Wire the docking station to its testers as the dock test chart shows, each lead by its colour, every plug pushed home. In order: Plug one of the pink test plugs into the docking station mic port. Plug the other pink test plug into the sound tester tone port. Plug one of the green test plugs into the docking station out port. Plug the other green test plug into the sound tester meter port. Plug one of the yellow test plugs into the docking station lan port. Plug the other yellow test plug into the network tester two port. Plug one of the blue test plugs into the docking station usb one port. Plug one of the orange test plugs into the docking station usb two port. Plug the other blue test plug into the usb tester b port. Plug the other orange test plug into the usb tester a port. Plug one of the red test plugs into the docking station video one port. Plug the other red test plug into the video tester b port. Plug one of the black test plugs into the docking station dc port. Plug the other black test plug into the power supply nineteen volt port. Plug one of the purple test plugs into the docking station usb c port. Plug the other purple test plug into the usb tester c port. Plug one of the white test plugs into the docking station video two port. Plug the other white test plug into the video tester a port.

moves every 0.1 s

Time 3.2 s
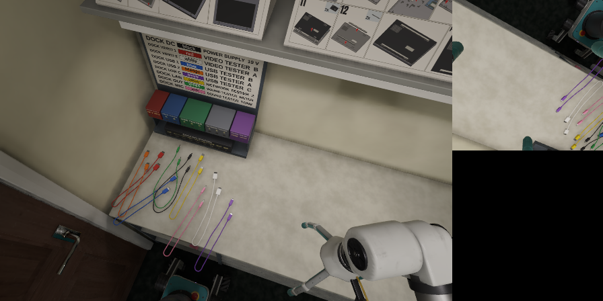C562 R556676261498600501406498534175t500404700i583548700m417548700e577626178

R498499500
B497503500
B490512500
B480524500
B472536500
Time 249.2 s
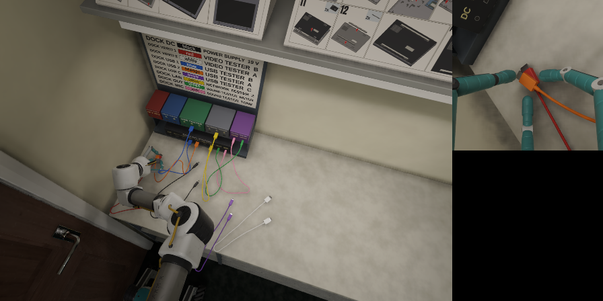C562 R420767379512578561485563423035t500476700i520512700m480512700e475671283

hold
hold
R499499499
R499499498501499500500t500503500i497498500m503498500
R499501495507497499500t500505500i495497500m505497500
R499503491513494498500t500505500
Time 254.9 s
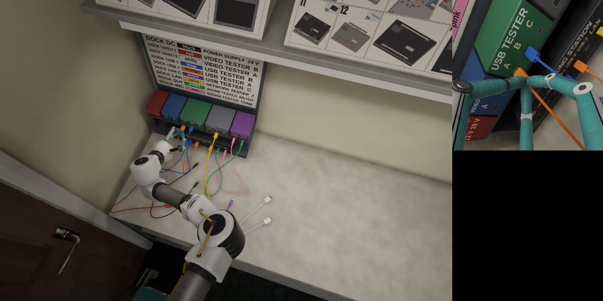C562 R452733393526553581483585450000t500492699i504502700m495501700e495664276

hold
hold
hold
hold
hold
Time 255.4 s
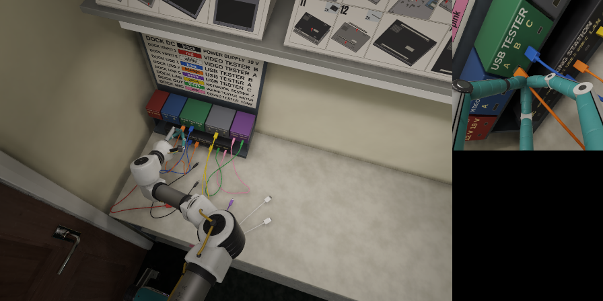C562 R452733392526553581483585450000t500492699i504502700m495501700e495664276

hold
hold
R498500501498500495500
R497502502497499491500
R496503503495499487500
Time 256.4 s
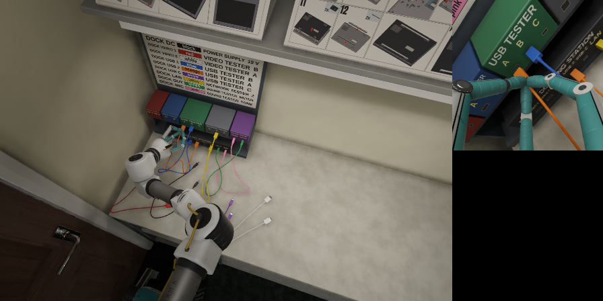C562 R452735395534553578497583444000t500492699i504502700m495501700e488663280

R500501503
R500499503
hold
R501498503
hold
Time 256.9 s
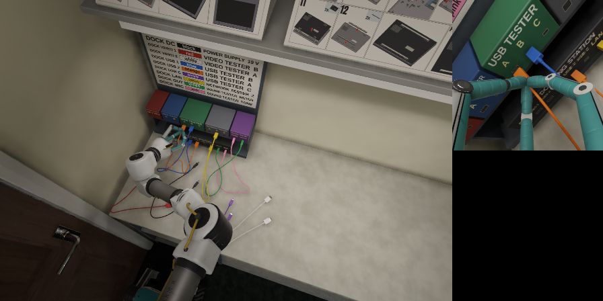C562 R452735396534553578498583444000t500493699i504502700m495502700e487663280

hold
hold
R500497503498501500500
R501495504497501500500
R501495505498501502500
R503496505500501503500
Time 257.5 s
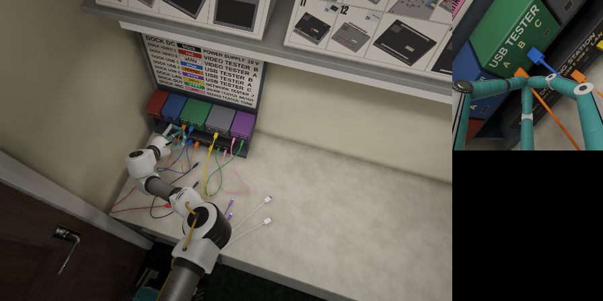C562 R452735396534555576497581442000t500493699i504503700m495502700e486662281

R503497506499501499500t500503499
R503498507498500493500
R502497508499500494500
R503498507501500499500
R504497507
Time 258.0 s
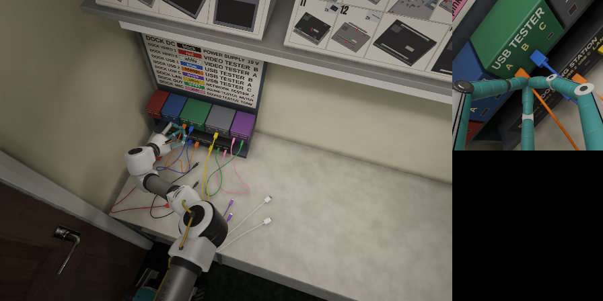C562 R452735397536556575500580441000t500494699i504504700m495504700e484662281

R505497507
R505497508501501501500
R505498509
R506498509
hold
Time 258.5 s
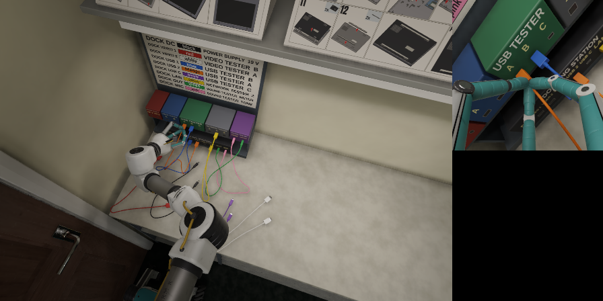C562 R452734398535556575498581441000t500495698i504506700m495506700e485662281

hold
R503500505
R501501502t500499500i496493497m506494497
R499502499t500492501i504498499m497499499e500499500
R498501497t500486501i512504499m489504500
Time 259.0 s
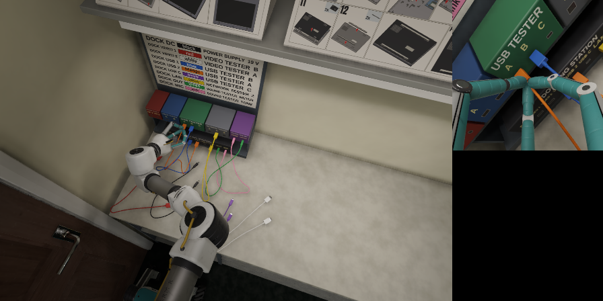C562 R453735398535556575498581441004t500490699i506505699m494504699e485662281

R497497494t500487501i514506500m487507501
R495493491m489507500
R493487489m496503500
R491484490i501500500m499500500
R493487493
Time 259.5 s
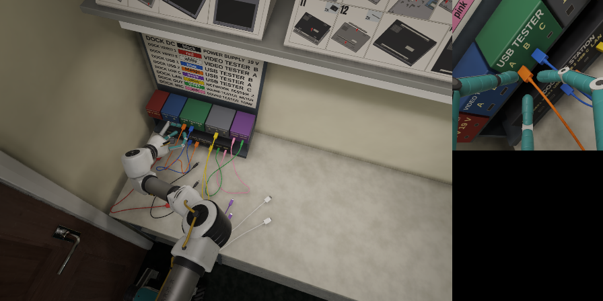C562 R450731394535555576498581442029t500480700i518510699m482510699e486659281

R496493496
Rm501500500
hold
hold
R488495493500501501500t500504500i496498500m503498500
R476492486500502502500t500509497i489494496m511494496
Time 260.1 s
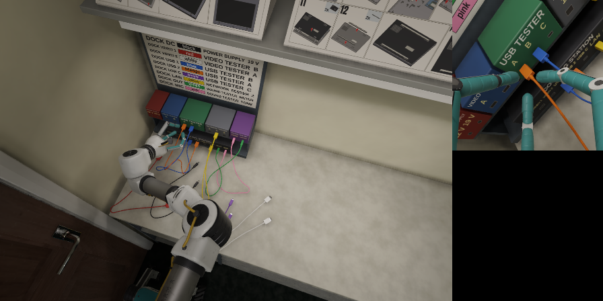C562 R449730393535555575497581442027t500480700i517510699m483510699e486658281

R462491478500503504500t500502500i499500500m501499500
R454493473500504504500t500504499i495497499m505497499
R449501470500505505500t500513496i484491494m516491494
R449510468500505505500t500501500i498499500m502499500
R450520467500505506500t500493502i507504503m492505503e473517506
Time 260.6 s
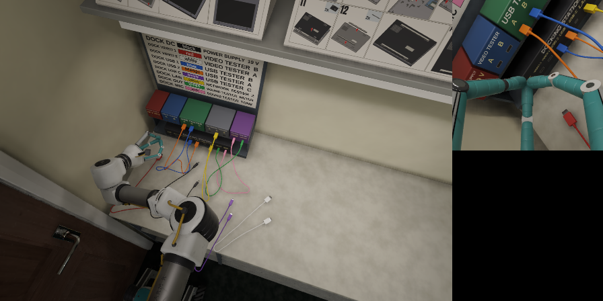C562 R429731381536558573487581442005t500490697i507504697m493504697e479661284

R454526467500505505500i509506504e472523504
R460534466500505505500e473528502
R466540466500505505500e477531499
R477543469500505506500
R486543474500504505500
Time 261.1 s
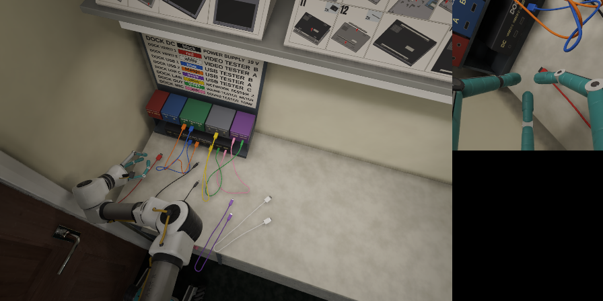C562 R414747367536561571476579444020t500483699i514508700m486508699e468672285

R495540480500503504500
R499535485500503503500
R500522491
R500511496500501501500
hold
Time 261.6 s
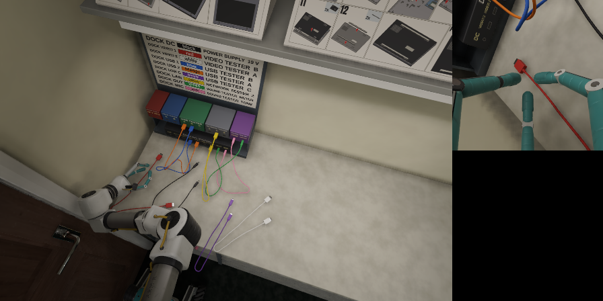C562 R413759362536562570471578445020t500483699i514508700m486508699e466681282

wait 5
R498498500
hold
hold
hold
R502504510500501500500
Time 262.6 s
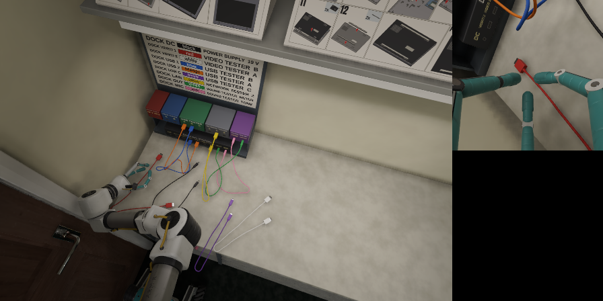C562 R413758362536562569471578445020t500483699i514508700m486508699e466681282

R506510520
R509516529500502500500
R510518530500502500500
R509517527500503500500
R507514523
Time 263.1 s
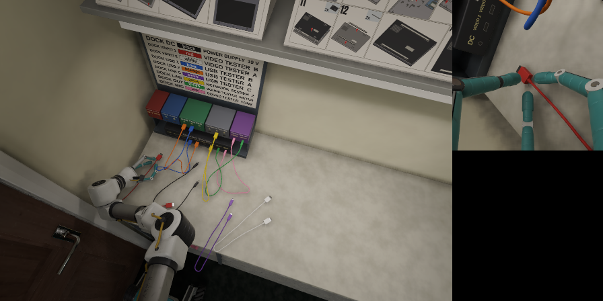C562 R417765373538563568469578445020t500483699i514508700m486508699e462684282

R505512517
R504511512
R503510507
R501508504
R500505502
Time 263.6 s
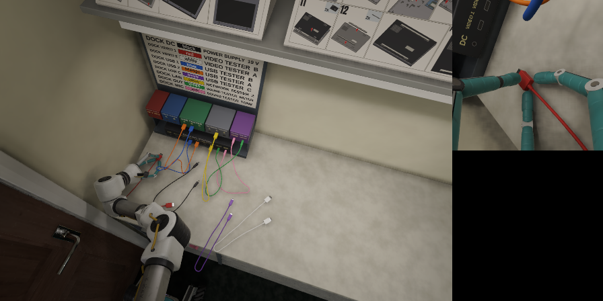C562 R419770379539563568469578446019t500483699i514507699m486508699e458687281

hold
hold
hold
R500502498t500504501i495499500m503499501
R500504498
R499504498t500504500i495499500m504499500
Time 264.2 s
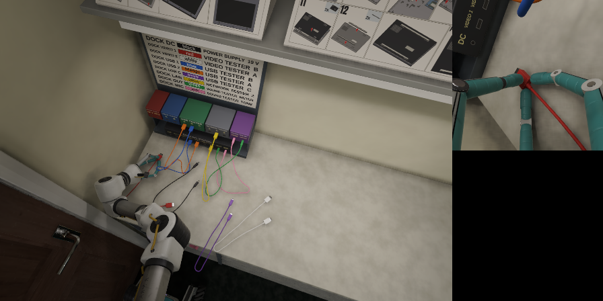C562 R419771379538562568469578446012t500487700i511504699m488504699e458688281

R498502499t500506499i495499500m505500500
Rm505500500
R498501500t500505500i495500500m505500500
Rt500499500i498502500m502502500
Rt500503499i493499498m507499498
R499501500
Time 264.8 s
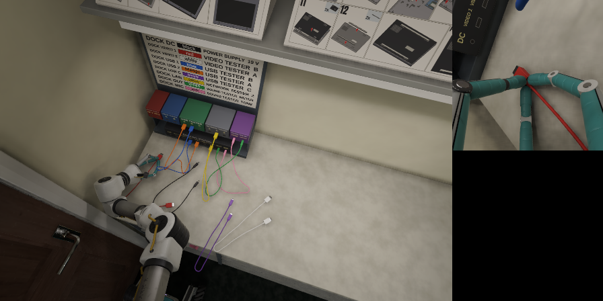C562 R419771379538562568469578446003t500492699i508502699m492502699e457688281

R499500500t500504499i493499498m506499498
R499498499t500504499i494499498
R499495499
R499492500
R499488500t500503499m505498498
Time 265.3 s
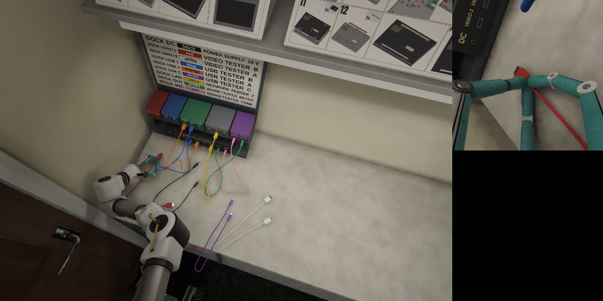C562 R419770379538563568469578446000t500494699i506503699m494503699e458687281

R499486500t500503499e502490504
R498485499
R498488499t500503501i497499501m503499501
hold
Rt500504500i496498500m504498500
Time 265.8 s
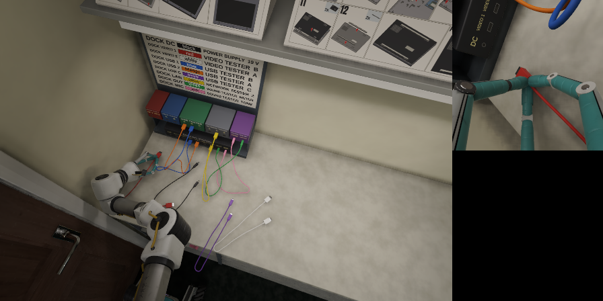C562 R419765379538563568469578446000t500494700i506504701m494503700e459684282

Rt500507499i493496499m506497499
Rm507496499
hold
Ri492495496m508495496
Rt500509497i488493495m511493495
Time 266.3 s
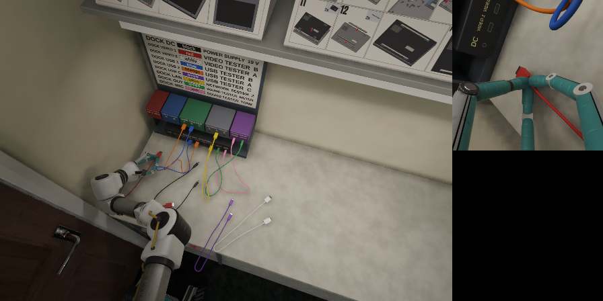C562 R419765379538563568469578446000t500496701i506504702m494503702e459684282

hold
hold
Ri489493495
hold
hold
R504494512502496499500
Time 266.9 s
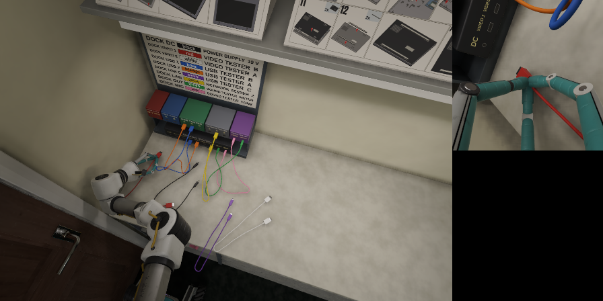C562 R419765379538563568469578446000t500496701i505504701m495503701e459684282

R510488524504492498500
R523481532507489497500
R532478528507487497500
R540480514506488498500
R541485501504491499500
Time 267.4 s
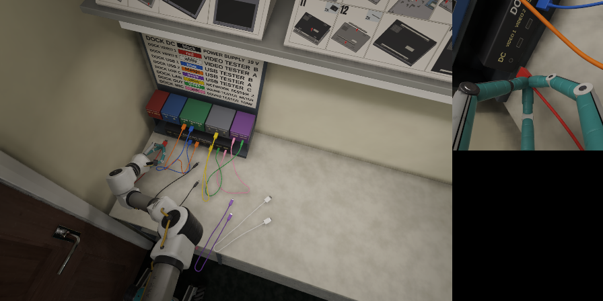C562 R428758390530556578480583448000t500496701i505503701m495503701e470679282

R535494498502494499500e536489493
R525500504
R513504510500498500500
R505506511
R501503508
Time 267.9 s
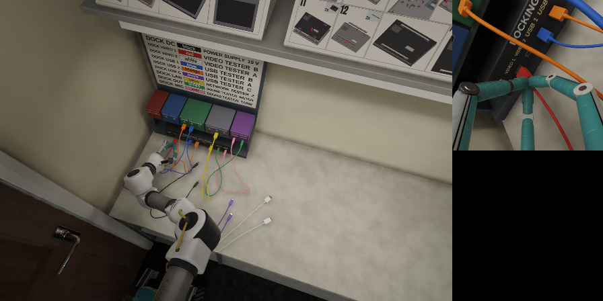C562 R439758392525554580483584449000t500496701i505503701m495503701e479677280

hold
hold
hold
hold
hold
R499503501503498501500
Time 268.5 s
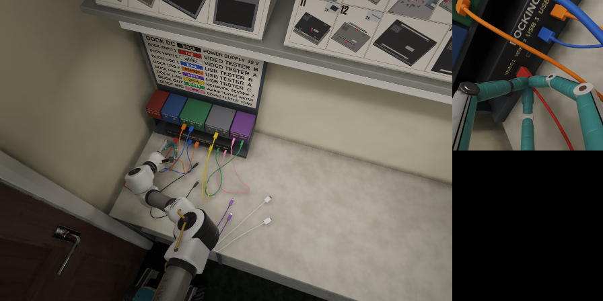C562 R439759393525554580483584448000t500496701i505503701m495503701e478677280

R499507503505496503500
R500509503
R499505504503498501500
R498502505
R498501505
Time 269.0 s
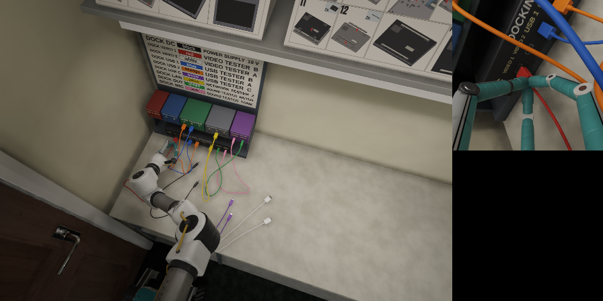C562 R439761395521551583483586452000t500496701i505503701m495503701e479680279

R499499504
R500499503
R500498503
R500498503
R500498503
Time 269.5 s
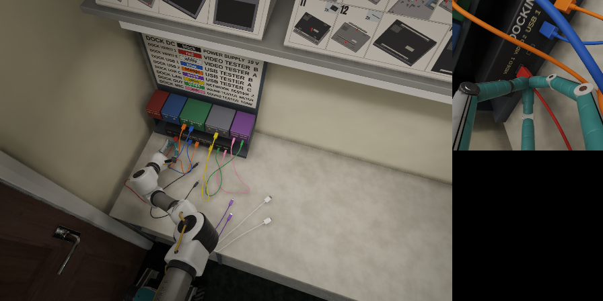C562 R439761396521551583483586452000t500497701i505504701m495504701e478681279

hold
Rt500508497
hold
hold
R501497504498499501500
R502495505497499501500
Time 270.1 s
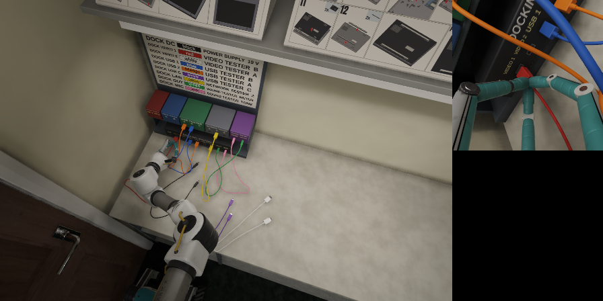C562 R439761397521551583483586452000t500497701i505505701m495504701e478681279

R503495506498499503500
R503496506500500504500
R503497507499500499500
R502497508498500493500
R502497508499500494500e493504501
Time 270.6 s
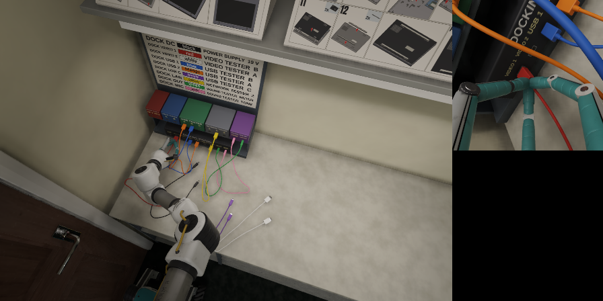C562 R439761398520554582483584448000t500498700i504506701m495505701e478679280

R503498508500500499500e500510497
R505498507501500502500
R505498508502500502500
R505498510
R505498511
